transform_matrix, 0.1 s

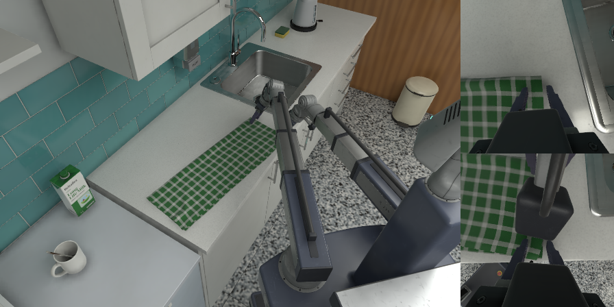R 724 -3 16, 25 27 -93, 62 -78 -6, 37. L 852 94 16, 25 26 -93, 62 -78 -6, 37. Camera -328 482 1123, 66 -15 -74, -22 -98 0
right matrix: 0.746 0.619 0.247 0.724 0.562 -0.783 0.266 -0.003 0.358 -0.060 -0.932 0.016; gripper: 0.037
left matrix: 0.744 0.621 0.248 0.852 0.564 -0.782 0.264 0.094 0.358 -0.057 -0.932 0.016; gripper: 0.037

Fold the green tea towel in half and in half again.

right matrix: 0.748 0.618 0.243 0.723 0.562 -0.784 0.264 -0.002 0.353 -0.060 -0.934 0.015; gripper: 0.025
left matrix: 0.745 0.621 0.244 0.850 0.565 -0.782 0.264 0.095 0.355 -0.059 -0.933 0.014; gripper: 0.025
